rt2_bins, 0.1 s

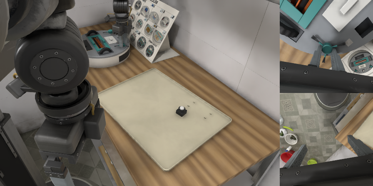R 348 -168 335, 0 0 -100, 0 100 0, 110. L 218 709 88, 0 0 -100, 43 90 0, 25. Base. Camera 478 -370 668, -12 76 -64, 99 16 0

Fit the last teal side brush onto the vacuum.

0 128 128 128 128 128 128 0 128 128 128 128 128 128 155 128 128 128
